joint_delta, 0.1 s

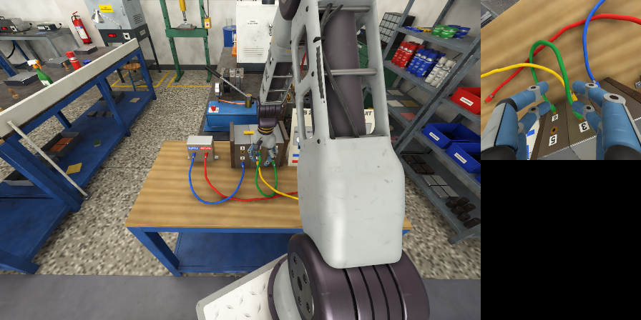R joints 20 40 113 0 27 -58, 652 -172 986, 0 0 -100, 79 61 0, 36, tips 18 -26 146, 18 26 146, -18 26 146, -18 -26 146. Torso joints 572. Base. Head -25 45. Camera 175 156 1547, 64 -30 -71, -42 -91 0

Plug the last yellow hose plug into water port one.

R566502543502461563499t500500500i500500500m500500500r500500500 E499500
